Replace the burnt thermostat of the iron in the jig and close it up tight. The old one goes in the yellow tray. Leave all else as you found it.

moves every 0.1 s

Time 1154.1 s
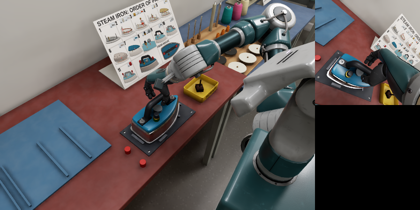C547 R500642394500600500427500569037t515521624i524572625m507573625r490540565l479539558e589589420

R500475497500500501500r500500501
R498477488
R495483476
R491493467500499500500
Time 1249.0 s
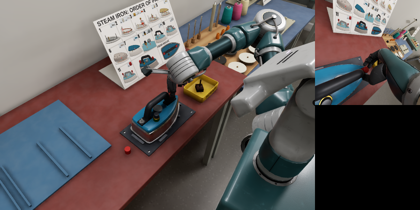C547 R514650408500600500501500600025t515524624i524565626m506565625r490542558l478541552e586595422

Rr500499505l501498506
Rl500499503
R500499499500496500500r500500502l500500503
R500499499500489500500r500500502l500500502
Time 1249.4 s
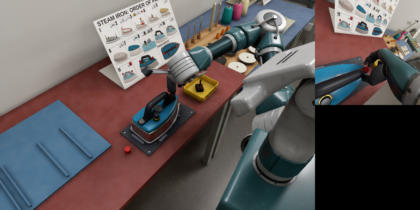C547 R514650408500600500497500600030t515523624i524568626m506568625r490541563l478540557e586595422

R501499499500483500500r500500502
R501499499501481500500t500502500r500500502
R500499498501481500500t500503500l501500501
R499500498500481500500
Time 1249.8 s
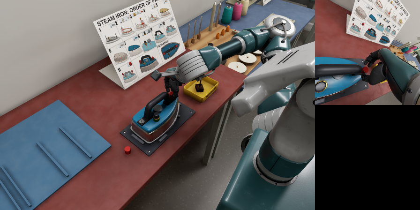C547 R514650408500600500469500595028t515525624i524568626m506568625r490541565l479540559e594599422

R500500498500481500500r500499501
R501500499500481500500l500499501
R500499499500481501500r500499501
R500499498500481501500
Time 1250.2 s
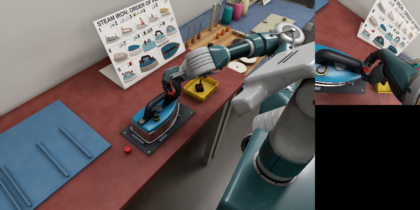C547 R514650408500600500443500582027t515526624i524568626m506568625r490540566l479539560e603605421

R500500498500482500500
R500500498500482500500
R500500499500481500500
R500500499500481500500
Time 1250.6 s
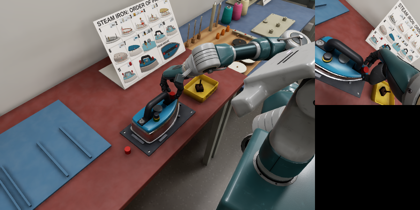C547 R514650408500600500422500563027t515525624i524568626m506568625r490540566l479539560e610610419

R500500498500481500500
R500499498500481501500
R500499498500486501500
R500499499500493500500
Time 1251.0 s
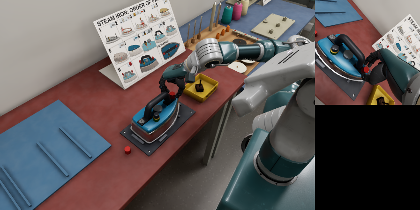C547 R513650408500600500410500543027t515525624i524568626m506568625r490540566l479539560e615614417

hold
hold
hold
Rt500505500i500494500m501495500
hold
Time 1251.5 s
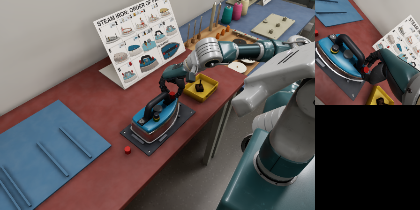C547 R513650408500600500410500543022t515528624i524565626m506565625r490540566l479539560e615614417

Rt500505500i500494500m500495500
Rt500499500i500494500m500495500
Ri500494500m500495500
Ri500494500m500495500
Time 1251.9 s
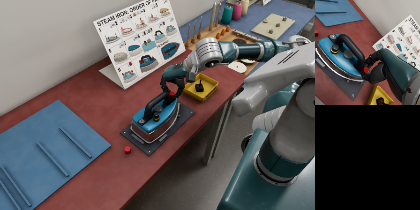C547 R513650408500600500410500543017t515527625i524558626m507559625r490540566l479539560e615614417

Ri499499499m500495500
Rt500502500i499497499m500499500
Rt501509498i499495498m500498498r500500499l500500499
Rt501513497i499492498m499495497r500500497l501500497
R501500498500504500500
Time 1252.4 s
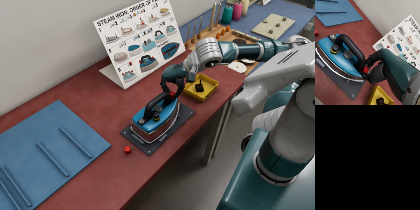C547 R513650408500600500410500543014t515529624i524557626m506558625r490540565l479539558e615614417

R500499499500512500500i498492497r500500497l501501497
R500499499500518500500r500500497l501501497
R500499499500519500500e490490504
R501499499501519500500r500500497l500500498
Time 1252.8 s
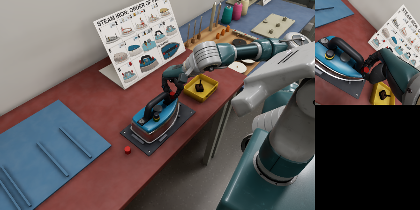C547 R513650408500600499421500562013t514529624i524557626m506557625r490540561l479540555e612611418

R501500499501519500500l500500498
R501500499500519500500r500501497l500500498e485487503
R501499499500519499500
R501499499500519499500
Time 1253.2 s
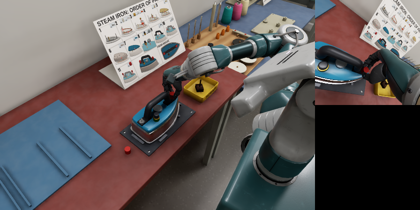C547 R513650408500600500442500582013t514529624i524557626m506557625r490541558l479540552e605605420

R500500499500519500500t502511497r500501499l500501499
R500499499500519500500
R500499499500519500500
R501499499501519500500r500501499l500501499
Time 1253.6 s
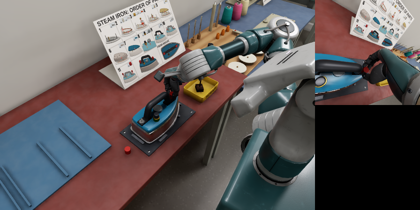C547 R514650408500600500468500595013t514529624i524557625m506557625r490541557l479541551e596600422

R501499498501519499500
R500500498500519499500
R500500498500519500500
R501499498500515500500
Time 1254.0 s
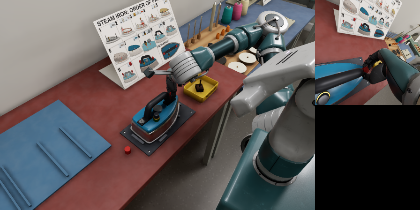C547 R514650408500600500496500600013t514529624i524557625m506557625r490542556l478541551e587596422

Rt503511497r499501499
hold
hold
Rt501506499i499496499m500498499
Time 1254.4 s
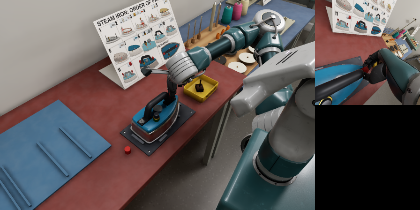C547 R514650408500600500502500600013t514529624i524558626m506557625r490543556l478542551e585595422

Rt499500500i500499500m500499500
Rt500499500i500501500m500501500
Rt500498500i500501500m500502500r501500500
Rt500498500i500502500m500502500
R500500499t500497500i500502500m500503500
Rt500496500i499510499m500508500r500498504l501498502
Rt501498500i499508499r499499503l500498505
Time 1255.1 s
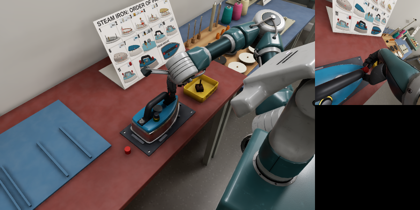C547 R514650408500600500502500600023t514525624i524562626m506563625r491542557l478541551e585595422

Rt501501500r499498507l500499504
Rr500499505l500499503
R500499499500496500500r500500504l500500502
R500499499500488500500r500500502e514503499
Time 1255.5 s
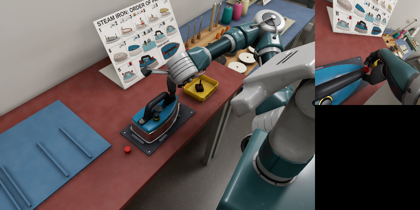C547 R514650408500600500500500600027t515526624i524568625m506567625r490540563l478539556e586595422

R501499498500483500500r500500502l501500502
R501499498500481500500r500500502
R500500499500481501500l500500502
R499500499500481501500l500500502
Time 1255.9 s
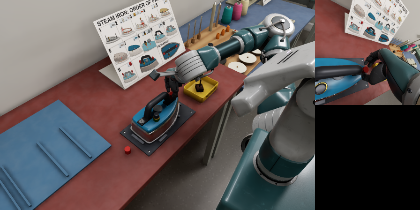C547 R514650408500600500473500596027t515526624i524568625m506567625r490540566l479539558e594599422

R499500498500481500500
R500499498500481500500
R501499499500481501500
R501499499500481501500
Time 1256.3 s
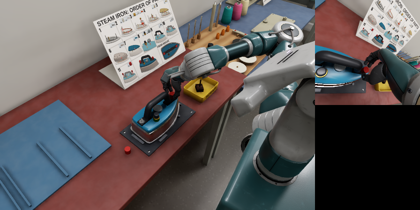C547 R514650408500600500446500584027t515526624i524568625m506567625r490540566l479539559e603605421

R500500498500481500500
R500500498500481500500
R500500498500481500500
R500500499500481500500
